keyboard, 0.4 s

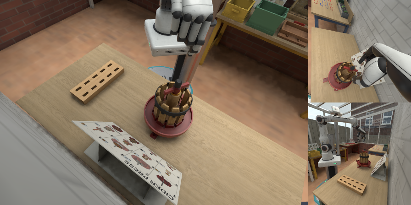R 139 336 457, 0 100 0, 20 0 -98, 37, tips 22 26 177, 21 107 179, 9 61 106, -14 58 94, -30 56 84. Base. Camera 783, 7 84 54, 100 -8 0

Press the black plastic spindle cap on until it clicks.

esc
